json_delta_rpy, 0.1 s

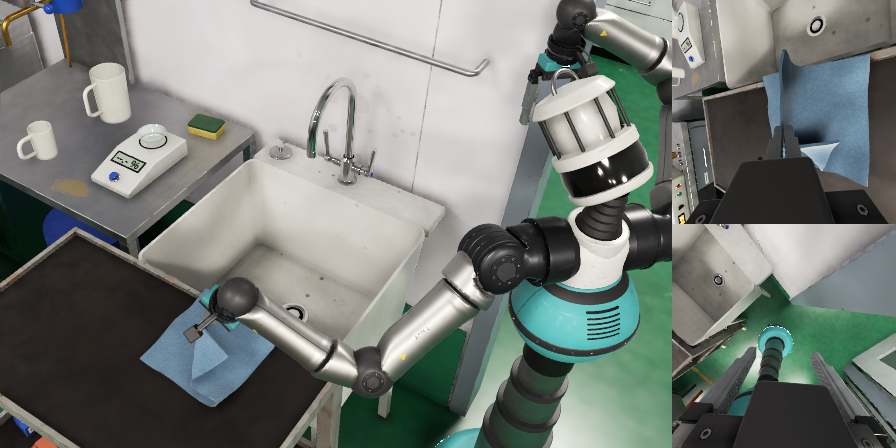R 334 -61 1287, 0 0 -100, 0 -100 0, 80. L 196 662 985, 53 22 -82, -60 -59 -54, 3. Camera -708 677 2072, 70 -21 -68, -24 -97 4

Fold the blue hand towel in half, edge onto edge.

{"left": {"position": {"x": 9.9, "y": 9.7, "z": -8.1}, "rotation": {"roll": -0.8, "pitch": 0.6, "yaw": -0.1}, "grip": 0.00}}
